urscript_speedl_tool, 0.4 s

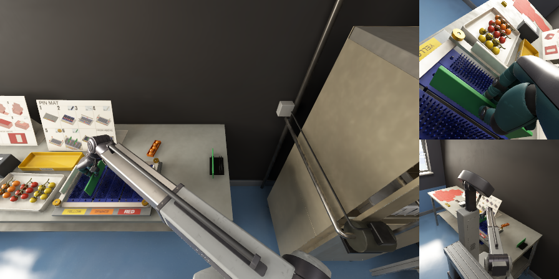R -545 726 470, 0 100 0, -100 0 -1, 0, tips 14 40 121, 22 55 121, 7 55 122, -8 29 71, -17 28 66. Base. Head 1 46. Camera 832, 0 72 70, 100 0 0

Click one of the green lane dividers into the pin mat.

speedl(in_tool([0.000, 0.001, 0.016, 0.00, 0.00, 0.00]), a=5)
rq_move(255)
set_thumb([0.000, 0.000, 0.000])
set_index([0.000, 0.000, 0.000])
set_middle([0.000, 0.000, 0.000])
set_ring([0.000, 0.000, 0.000])
set_little([0.000, 0.000, 0.000])
set_base([0.000, 0.000, 0.000])
set_head([0.00, 0.00])
